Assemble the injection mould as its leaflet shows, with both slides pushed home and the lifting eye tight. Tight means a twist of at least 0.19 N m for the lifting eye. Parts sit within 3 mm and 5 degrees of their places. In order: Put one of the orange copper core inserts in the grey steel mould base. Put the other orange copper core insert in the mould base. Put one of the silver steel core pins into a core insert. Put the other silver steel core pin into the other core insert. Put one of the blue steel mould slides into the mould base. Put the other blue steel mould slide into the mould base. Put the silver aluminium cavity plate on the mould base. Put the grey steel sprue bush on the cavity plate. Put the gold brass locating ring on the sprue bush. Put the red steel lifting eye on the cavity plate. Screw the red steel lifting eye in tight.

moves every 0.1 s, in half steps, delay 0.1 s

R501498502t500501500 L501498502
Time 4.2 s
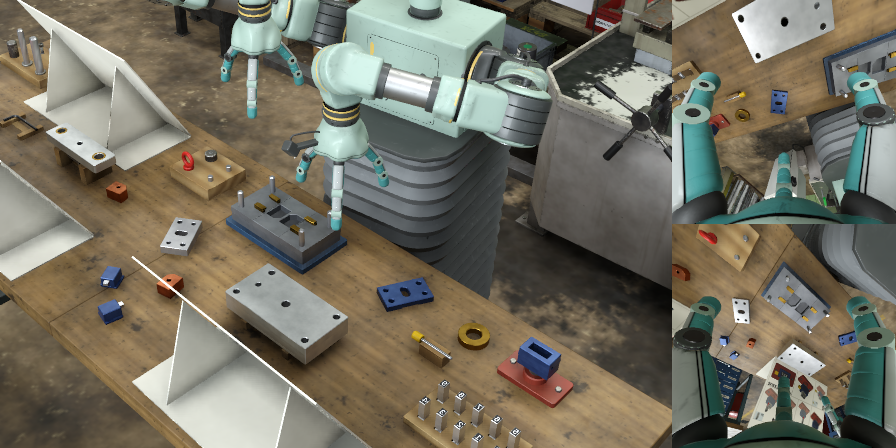C538 R467725642500600500582500443142t500418647i571541647m429541647e420690687 L506735573500600500418500557142t500582647i571459647m429459647e575690565

R498498497500498500500
R492500489500492500500i499500500m501500500
R482504476500484500500t500503501i495497502m505497502
R474510465500478500500t500512503i484491505m516491505
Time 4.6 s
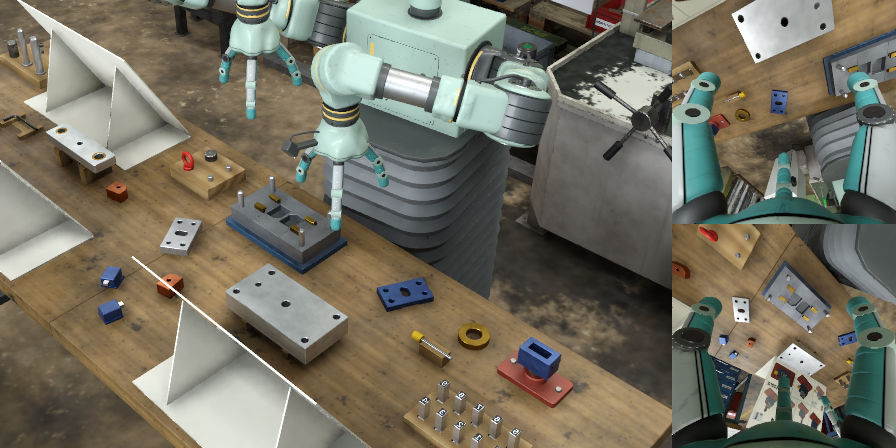C538 R466726640500600500584500446142t500420647i569540647m431540647e420690687 L506735574500600500418500557142t500582647i571459647m429459647e575690565

R461518452500470500500t500503501i498499501m502499501
R452524443498464501500t500511502i486492503m514492503
R446532435498458501500t500498498i505503497m495503497
R445536434498456501500t500499498i503502497m497502497
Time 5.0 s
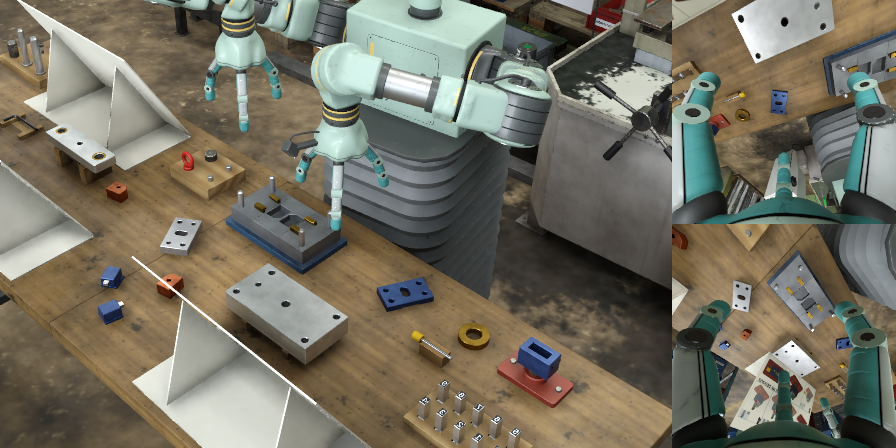C538 R458729631501600500593500463120t500430649i558534650m442534650e420691686 L506735573500600500418500557142t500582647i571459647m429459647e575690565

R445540434500456500500t500499497i506503496m494503496
R446544435498456501500t500503499i500500498m500500498
R447548437498456501500t500506500i498499499m502499499
R450554437498456501500t500505500i496498500m504498500
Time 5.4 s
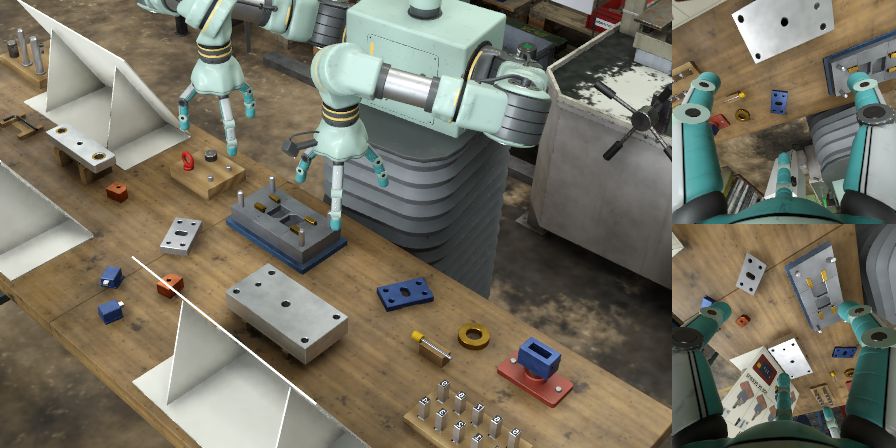C538 R449737620501600501599499488126t500430647i562536647m438536647e420694682 L506735573500600500418500557142t500582647i571459647m429459647e575690565

R451556439498456501500i496498500m504498500
R453558438498456501500t500502500i496497500m504497500
R455560441498456501500t500506500i494497500m506497500 L504498502
R458566441498456501500t500507501i487492501m513492501
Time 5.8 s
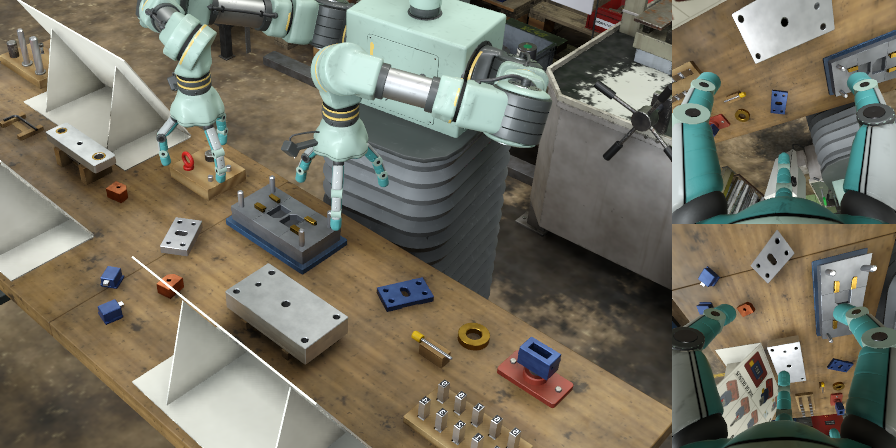C538 R440747609501600501599499513115t500435647i557533647m443533647e421699676 L506735573500600500418500557142t500582647i571459647m429459647e575690565

R463572440498458501500t500499500i498499500m502499500
R463578440498458501500t500505500i496498500m504498500
R465584444498458501500t500507499i498499499m502499499
R464588449498458501500t500509499i493496499m507496499
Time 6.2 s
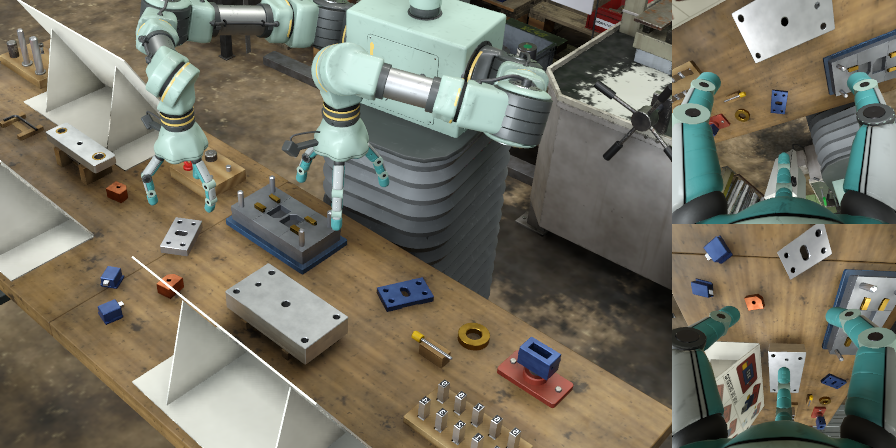C538 R434760599501600501593499537100t500442647i550529647m450529647e422705669 L506735573500600500418500557142t500582647i571459647m429459647e575690565

R467590452498460501500t500508500i491494500m510494500
R468592457498462501500t500508500i495497500m505497500
R471588462498464501500i496497500m504497500
R476582468498468501500t500505500i496498500m504497500
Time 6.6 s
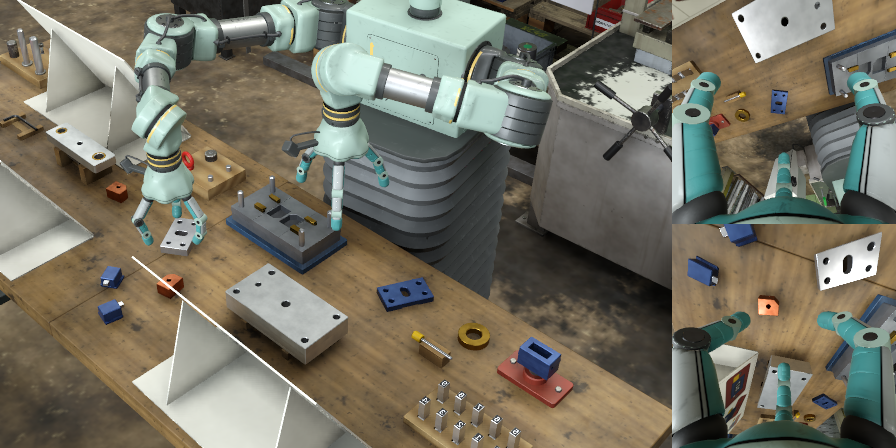C538 R428776591500600501582499558082t500452646i543525647m457525647e425714662 L506735573500600500418500557142t500582647i571459647m429459647e575690565

R481566474498474501500t500504500i496498500
R486550481498482501500t500504500i496498500m504498500
R492530489498488501500t500506499i492496499m508496499
Rt500516497i479488495m521488495
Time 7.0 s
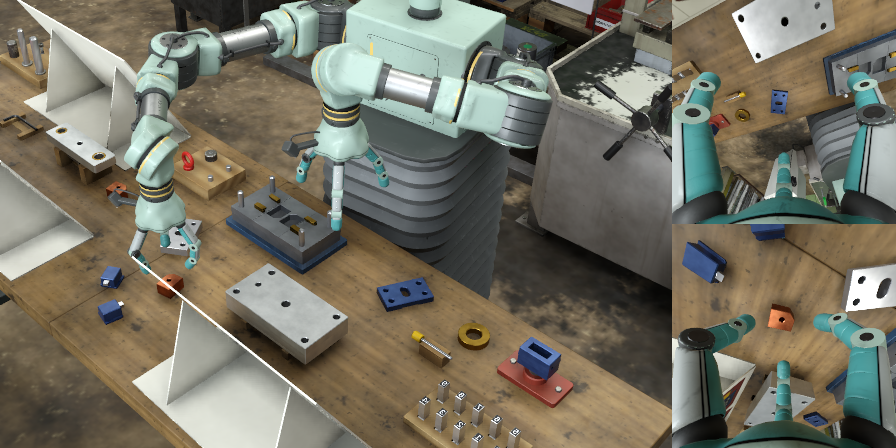C538 R425786587500600500574500568071t500457646i538522646m462521646e427720658 L506735573500600500418500557142t500582647i571459647m429459647e575690565

R500502500t500506499i493496499m507496499
Rt500495501i505503501m494503501
hold
hold
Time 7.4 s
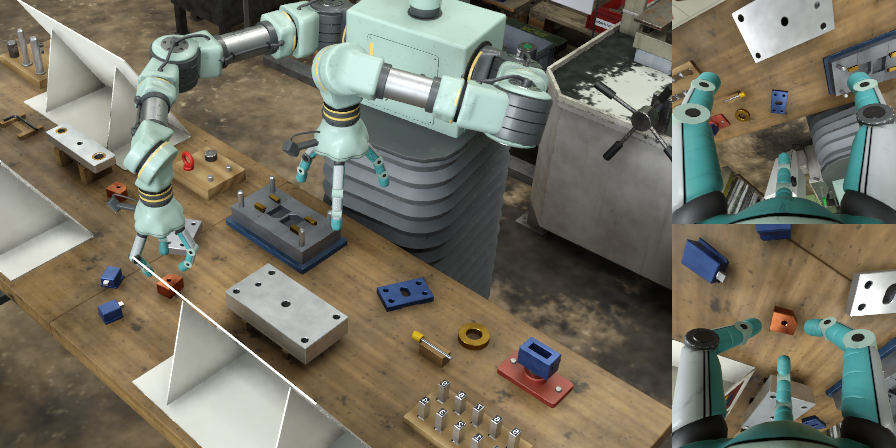C538 R424787587500600500573500568064t500459646i534520646m466519646e427720658 L506735574500600500418500557142t500582647i571459647m429459647e575690565

hold
hold
R502496503
R504494505
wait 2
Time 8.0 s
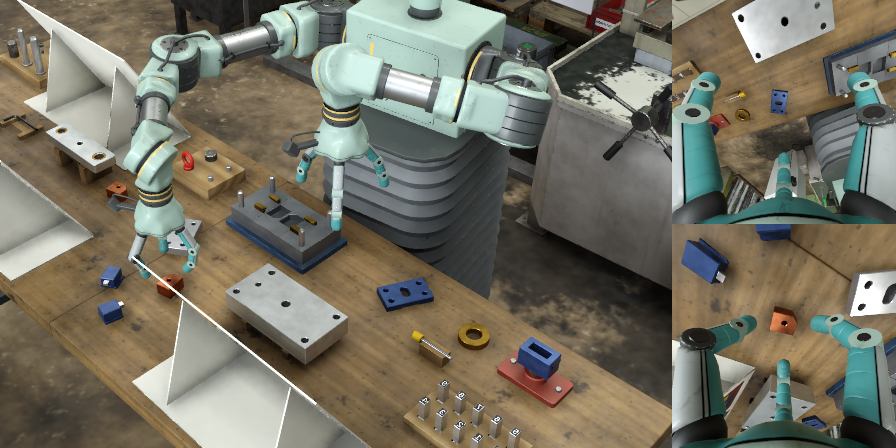C538 R424786587500600500573500568069t500457646i537521646m463521646e426720658 L506735573500600500418500557142t500582647i571459647m429459647e575690565

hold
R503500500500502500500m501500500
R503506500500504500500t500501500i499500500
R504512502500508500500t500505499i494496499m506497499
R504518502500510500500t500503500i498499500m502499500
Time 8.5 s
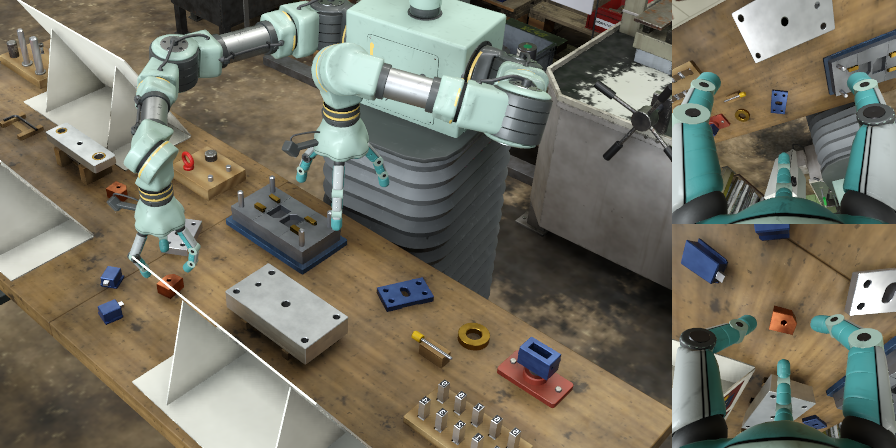C538 R425787587500600500574500567069t500458646i536521646m463521646e427721658 L506735573500600500418500557142t500582647i571459647m429459647e575690565

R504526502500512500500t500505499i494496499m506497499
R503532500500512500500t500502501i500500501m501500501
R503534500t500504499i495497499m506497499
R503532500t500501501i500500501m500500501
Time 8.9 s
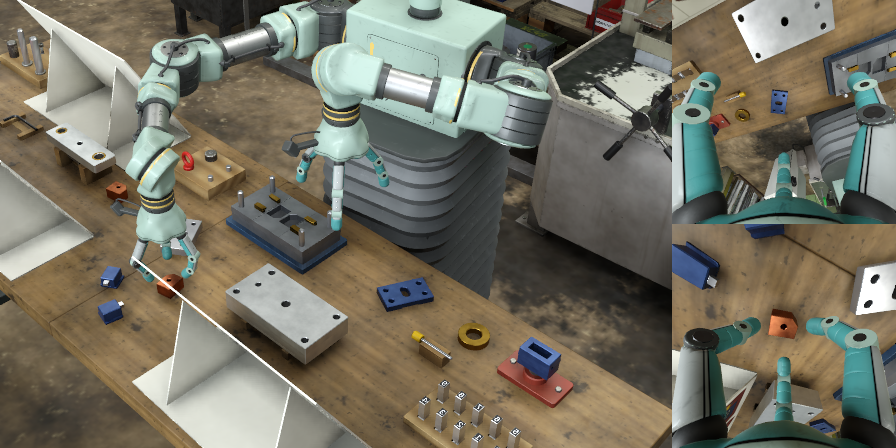C538 R425792587500600500578500562059t500462646i532519646m468519646e427724657 L506735573500600500418500557142t500582647i571459647m429459647e575690565

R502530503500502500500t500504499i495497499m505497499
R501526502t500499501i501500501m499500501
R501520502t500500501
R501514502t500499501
